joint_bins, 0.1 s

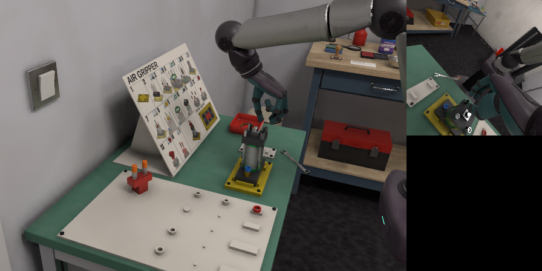R joints -15 33 -26 77 -2 106 153, 471 -61 175, 0 0 -100, -96 -27 0, 14, tips 15 32 124, 24 61 125, 6 62 126, -10 40 66, -21 39 60. Torso joints 633. Base. Camera 344 881 588, 27 -85 -46, -94 -33 6

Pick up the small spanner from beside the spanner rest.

125 122 130 136 118 121 116 38 128 128 128 128 128 128 128 128 128 128 128 128 128 128 128 128 128 128 128
